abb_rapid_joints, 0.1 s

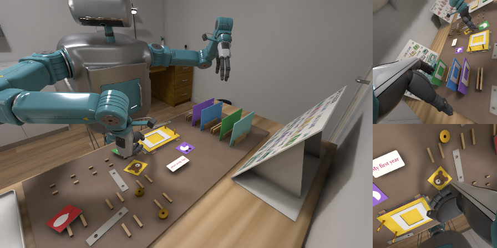R joints 102 39 -90 90 113 -88 120, 491 -116 861, -43 75 -49, 2 -54 -84, 12, tips 15 33 124, 21 60 125, 4 60 125. L joints 81 66 -27 108 95 -94 -2, 495 327 1030, 0 0 -100, -76 65 0, 96, tips 15 12 123, 21 -106 124, 4 -106 125. Torso joints 174. Base. Camera 934 -351 1230, -59 62 -52, 71 70 4
T_ROB_R: MoveAbsJ [101.9,39.3,-89.9,90.2,113.5,-88.2,120.1], vmax, fine, tool0;
T_ROB_R: g_MoveTo 11.9;
T_ROB_R: Set_thumb [15.2,33.3,124.1];
T_ROB_R: Set_index [21.3,60.0,125.0];
T_ROB_R: Set_middle [3.5,60.4,125.0];
T_ROB_L: MoveAbsJ [80.7,66.3,-27.3,108.2,95.0,-94.1,-1.8], vmax, fine, tool0;
T_ROB_L: g_MoveTo 96.0;
T_ROB_L: Set_thumb [15.2,12.0,123.1];
T_ROB_L: Set_index [21.2,-105.6,124.2];
T_ROB_L: Set_middle [4.1,-106.2,125.3];
Set_torso [174.4];
Set_base [0.0,0.0,0.0];

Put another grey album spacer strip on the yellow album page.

T_ROB_R: MoveAbsJ [105.8,40.6,-89.8,90.6,116.6,-91.1,120.2], vmax, fine, tool0;
T_ROB_R: g_MoveTo 11.7;
T_ROB_R: Set_thumb [15.2,33.4,124.1];
T_ROB_R: Set_index [21.8,59.5,124.9];
T_ROB_R: Set_middle [3.6,61.0,124.9];
T_ROB_L: MoveAbsJ [80.8,66.3,-27.3,108.1,95.0,-94.2,-1.7], vmax, fine, tool0;
Set_base [-0.1,0.1,0.0];
